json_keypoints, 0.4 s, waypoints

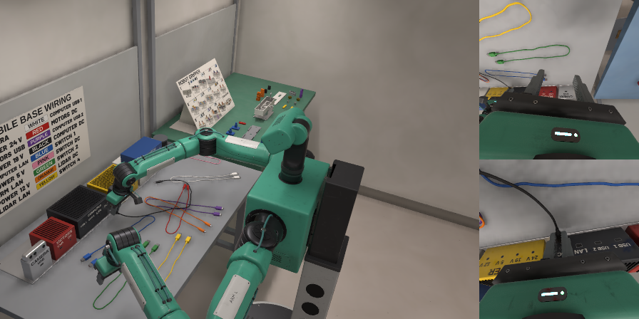R 715 81 54, 30 0 -95, 2 100 0, 10. L 457 449 174, 38 -14 -91, 34 94 0, 60. Base. Camera -152 1166 1178, 27 -80 -53, -92 -37 9
{"right": {"points": [679.5, 81.5, 168.7, 715.2, 66.2, 54.1, 715.8, 96.2, 54.2]}, "left": {"points": [411.3, 465.8, 283.6, 470.9, 486.7, 174.0, 443.5, 411.6, 174.0]}, "base": [0.0, 0.0, 0.000]}

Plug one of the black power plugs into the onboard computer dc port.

{"right": {"points": [687.4, 78.1, 168.7, 723.1, 67.9, 54.1, 723.5, 87.9, 54.2]}, "left": {"points": [411.3, 466.0, 283.1, 470.9, 486.8, 173.5, 443.5, 411.7, 173.5]}, "base": [0.0, 0.3, 0.000]}
